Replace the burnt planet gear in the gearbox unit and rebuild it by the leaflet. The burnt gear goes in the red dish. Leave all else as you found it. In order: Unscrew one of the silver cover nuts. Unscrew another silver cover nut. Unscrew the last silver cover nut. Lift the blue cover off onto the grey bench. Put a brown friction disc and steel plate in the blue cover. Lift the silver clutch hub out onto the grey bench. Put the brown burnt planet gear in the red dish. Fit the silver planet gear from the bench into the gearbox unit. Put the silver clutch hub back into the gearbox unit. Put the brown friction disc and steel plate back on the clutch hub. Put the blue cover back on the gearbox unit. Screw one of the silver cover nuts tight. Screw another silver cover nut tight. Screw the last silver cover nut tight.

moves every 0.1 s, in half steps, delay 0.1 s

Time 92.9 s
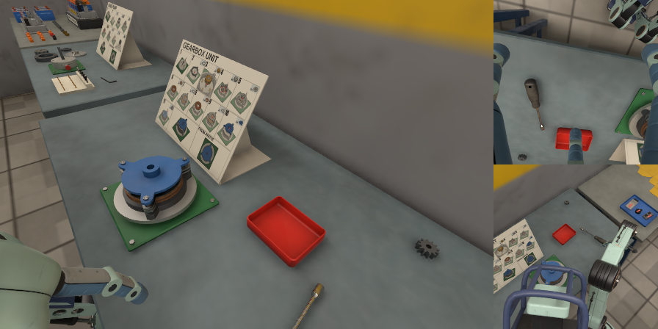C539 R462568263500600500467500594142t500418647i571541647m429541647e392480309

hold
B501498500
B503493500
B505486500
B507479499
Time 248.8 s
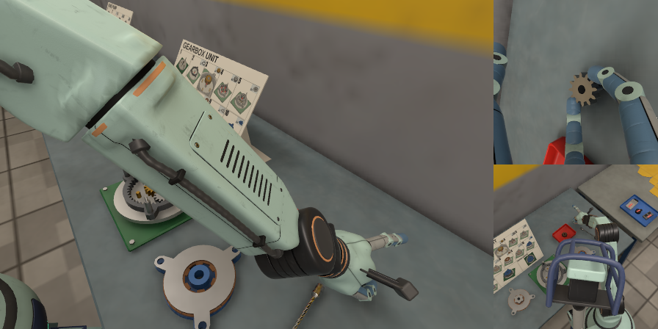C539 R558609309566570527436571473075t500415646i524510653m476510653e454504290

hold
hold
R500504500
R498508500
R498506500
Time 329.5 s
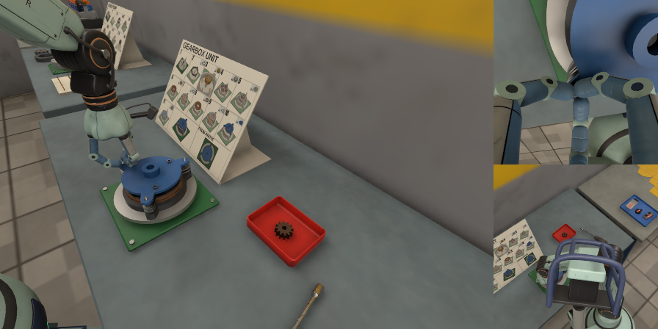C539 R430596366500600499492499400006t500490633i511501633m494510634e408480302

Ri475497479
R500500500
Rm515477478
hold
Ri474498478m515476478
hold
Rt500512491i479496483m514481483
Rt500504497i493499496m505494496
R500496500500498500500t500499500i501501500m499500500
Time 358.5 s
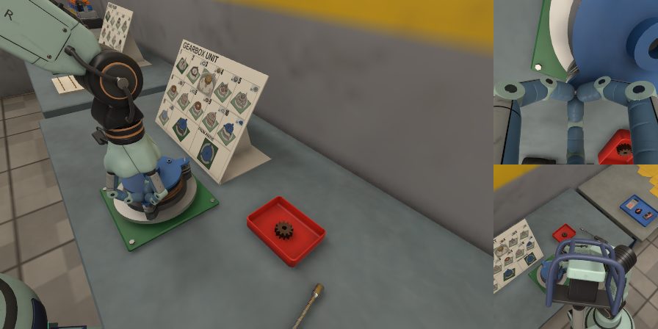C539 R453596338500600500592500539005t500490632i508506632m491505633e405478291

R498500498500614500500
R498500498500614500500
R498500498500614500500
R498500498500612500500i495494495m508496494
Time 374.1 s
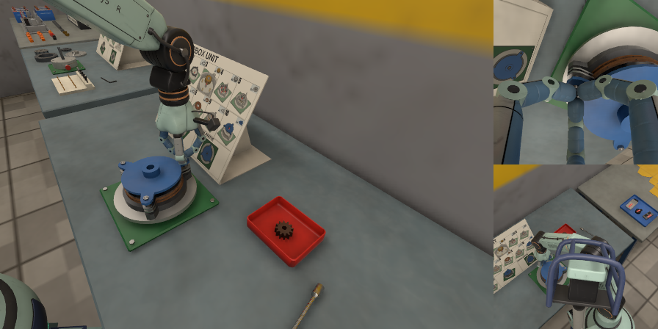C539 R466594371500600501417500444005t500491632i510505633m491506633e421487312

R500506500498616500500
R500506500500620500500
R500506500500622500500
R500504500500622502500i495498497
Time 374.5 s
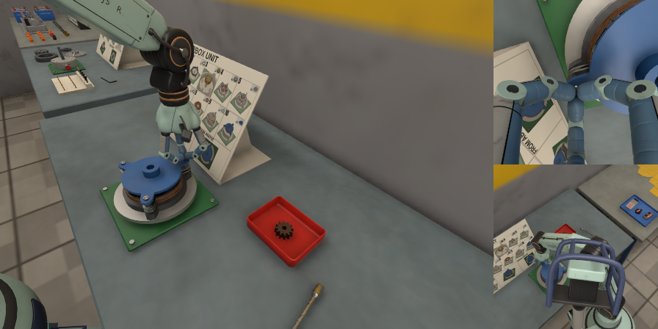C539 R466595371500600500403500524005t500491633i509505632m491505632e421487312

R500502500500618500500
R500502500500618500500
R500502500500620500500
R500502502500618500500
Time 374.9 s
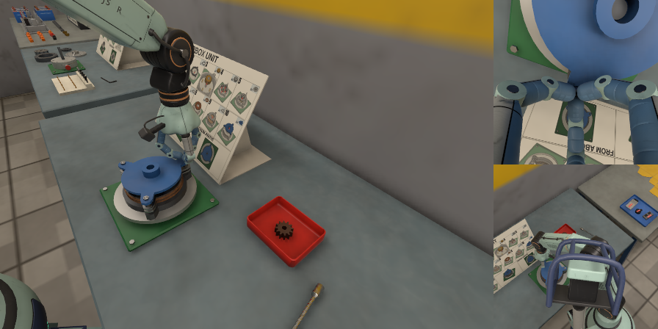C539 R466595371500600501458500591005t500491633i509505632m491505632e421487312

R500502502500618500500
R500502502500618502500
R500502502500618502500
R500502502500618500500
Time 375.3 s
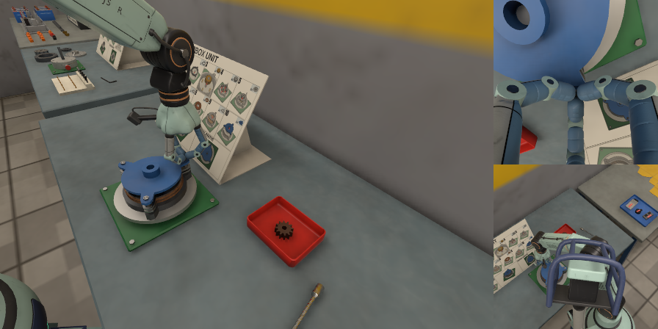C539 R466595371500600500544500590005t500491633i509505632m491505632e421487312

R502502502500618500500
R502502500500618500500
R502502500500618500500
R502502500500618500500
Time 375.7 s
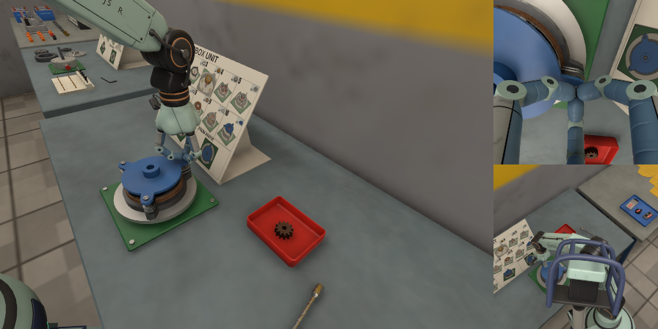C539 R466595371500600500595500532005t500491633i509505632m491505632e421487312

R502502500500620498500
R502502498500618498500
R502502498500616500500
R502502500500620500500
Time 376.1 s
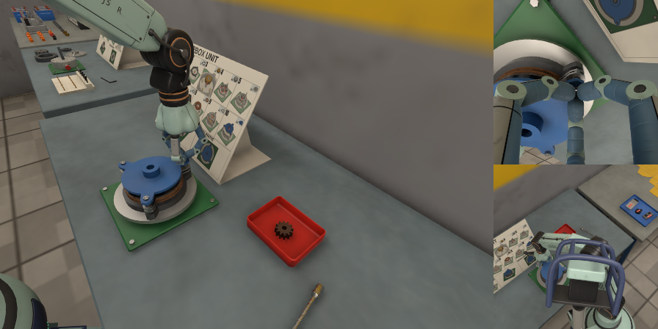C539 R465595371500600500578499438005t500491633i509505632m491505632e421487312

R502502500500618500500
R502502500500616500500
R502502498500618500500
R502502498500612500500
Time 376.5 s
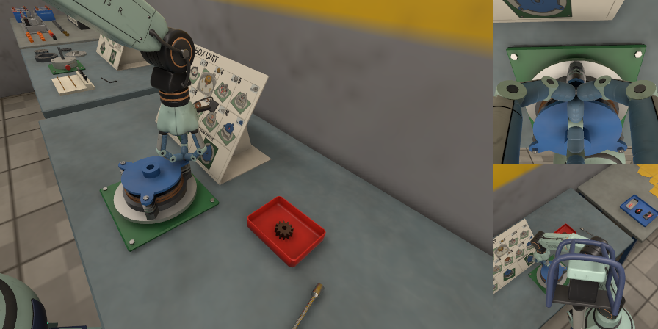C539 R466595371500600500501500400005t500491633i509505632m491505632e421487312

R502502498500568500500
Ri496498497m504496497
hold
hold
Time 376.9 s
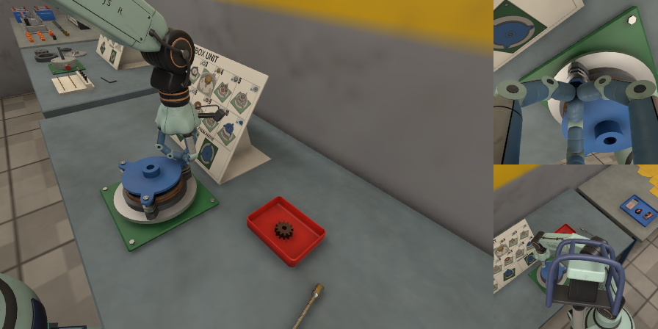C539 R466595371500600500460500408005t500491633i509505632m491505632e421487312

R500500500500500500500
hold
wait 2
R500502498500498500500t500502498i498498498m502498498
R500502498500496500500t500501500i499500500m500499500
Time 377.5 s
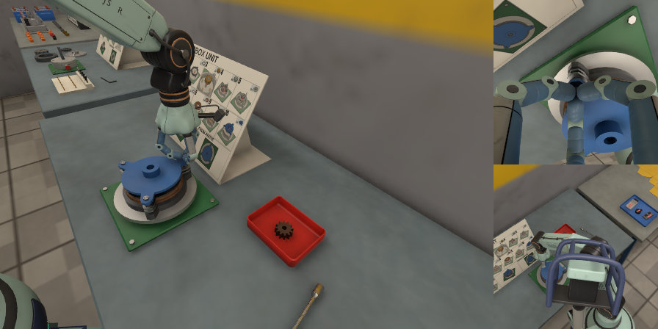C539 R466595371500600500460500409005t500491633i509505632m491505633e421487312

R500502498498490500500t500498500i502501500m498501500
R500502498498480500500t500496500i504502500m496502500
R500502500500444500500t500496500i504502500m496503500
R500502500500406500500m498502500
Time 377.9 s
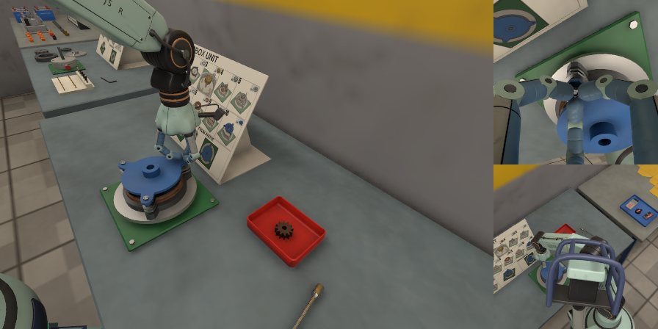C539 R466595371500600499473499404009t500488633i511506632m488506632e421487312

R500500500500390500500t500498500
R500500500500386500500
R500500500500386500500
R500500500500386500500
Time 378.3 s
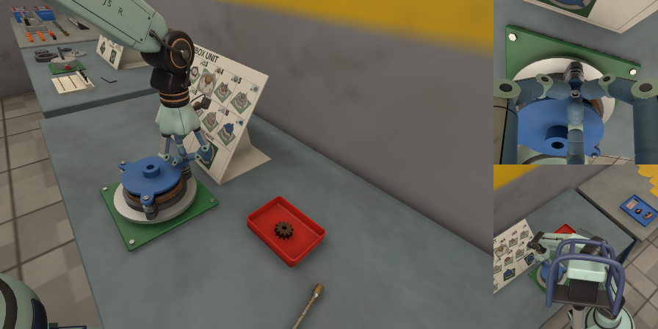C539 R466595371500600499552499414014t500485633i513507632m487507632e421487312

R500500500500384502500
R500500500500388502500
R500500500500386500500
R500498500500384500500
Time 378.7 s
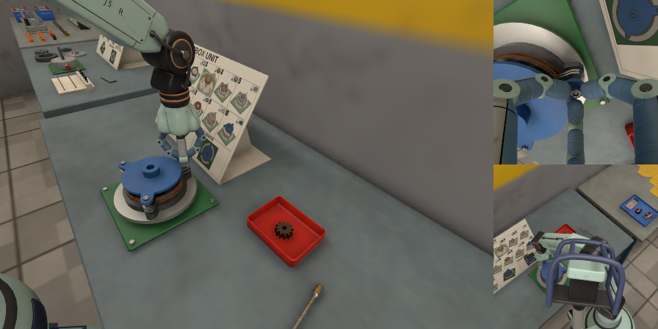C539 R466595371500600500599500483014t500485633i513507632m487507632e421487312

R500498500500386500500
R502500502500386500500
R502500502500384500500
R500500502500386500500
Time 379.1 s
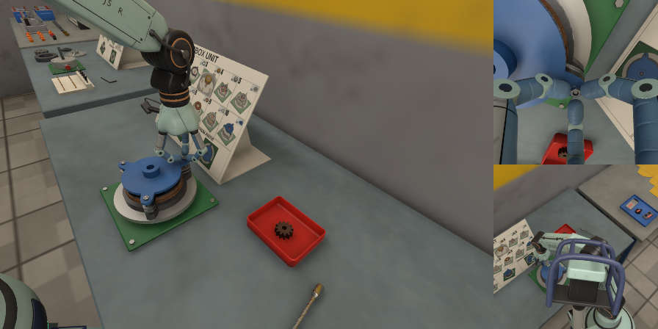C539 R466595371501600500577500564014t500485633i513507632m487507632e421487312

R500500500500386500500
R500500500500386500500
R500500500500386500500
R500500498500386500500
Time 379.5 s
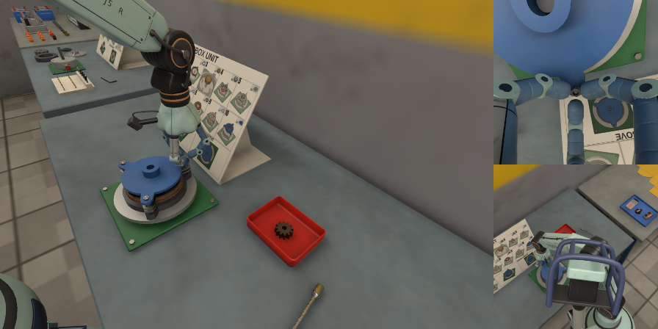C539 R466595371500600501502499600014t500485633i513507632m487507632e421487312

R500500498500384500500
R500500500500386500500
R500502502500386500500
R498502500500388500500
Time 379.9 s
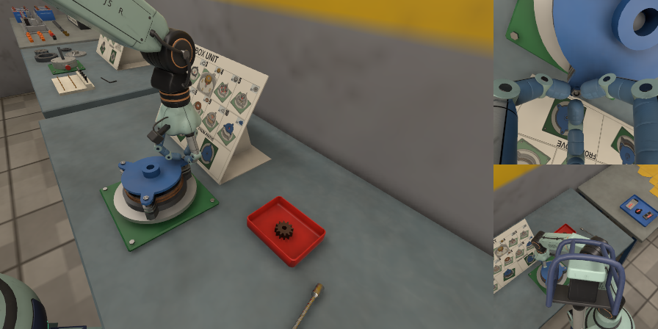C539 R466595371499600501425499566014t500485633i513507632m487507632e421487312

R498500500500386498500
R500500500500396498500
R500500500500436500500
R500500500500476500500
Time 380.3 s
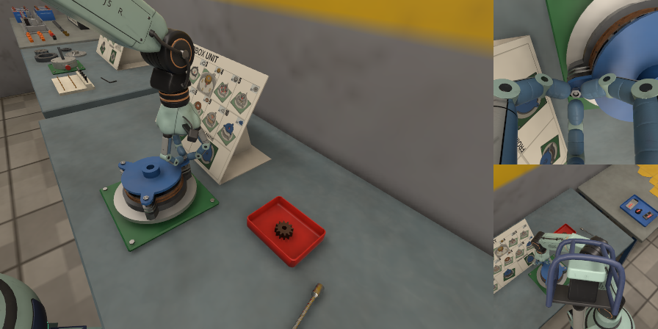C539 R466595371500600500400500493014t500485633i513507632m487507632e421487312

hold
hold
R500500500500502500500t500505500i496498500m504498500
R500500498500506500500
R500500498500516500500t500505500i496498500m504498500
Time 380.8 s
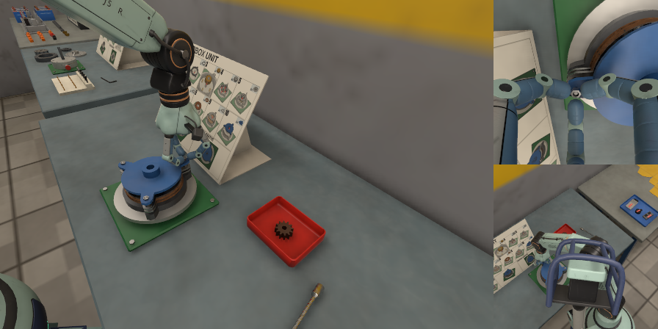C539 R466595371500600500401500489013t500486633i512507632m488507632e421487312

R500500500500532500500t500505500i496498500m504498500
R500500500500566500500t500500499i496498500m500499500
R498500500500596500500t500501499i499500499m501499499
R500502500500610500500t500503497i496498496m504497496
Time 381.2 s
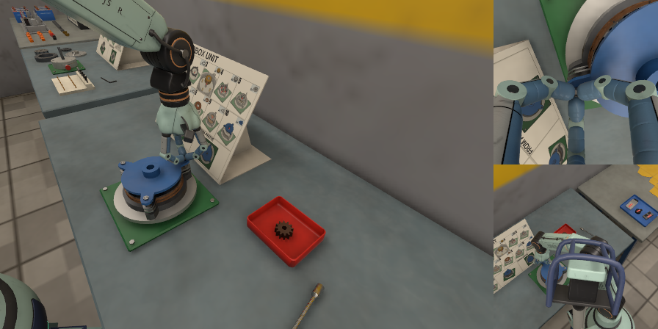C539 R466595371500600500401500516005t500490634i509505633m491506633e421487312

R502500500500612500500t500504497i496498496m505497496
R500500500500612502500t500505497i495497496m506496496
R500500500500614500500i494496496
R500500500500614500500i494495495m507496495
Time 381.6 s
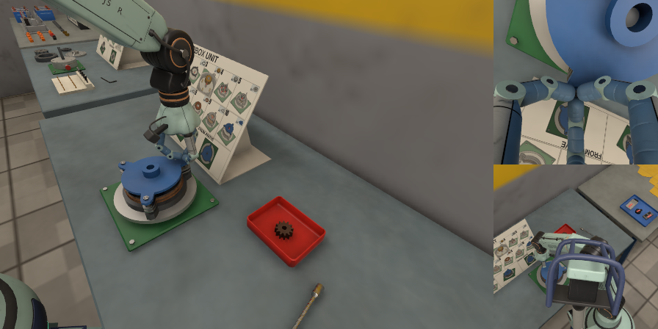C539 R466595371500600500446500584005t500490632i508506633m491505633e421487312

R500502500500612500500t500505497i493495494m508496494
R502502500500614500500
R502502500500610500500
R502502500500612500500
